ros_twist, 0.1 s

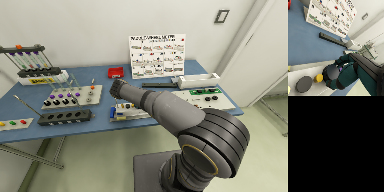R 389 126 67, 0 0 -100, 58 -81 0, 40, tips 11 12 104, 20 65 105, 5 64 105. Base. Head -7 47. Camera 17 149 529, 68 -8 -73, -12 -99 0

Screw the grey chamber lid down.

twist: {linear: {x: 0.000, y: 0.000, z: 0.000}, angular: {x: 0.00, y: 0.00, z: 0.18}}
gripper: {position: 0.027}
thumb: {thumb_x: -0.029, thumb_y: -0.081, thumb_z: 0.010}
index: {index_x: 0.010, index_y: 0.040, index_z: 0.010}
middle: {middle_x: 0.000, middle_y: 0.040, middle_z: 0.010}
cmd_vel: {linear: {x: 0.000, y: 0.000}, angular: {z: 0.00}}
head: {pan: 0.00, tilt: 0.00}
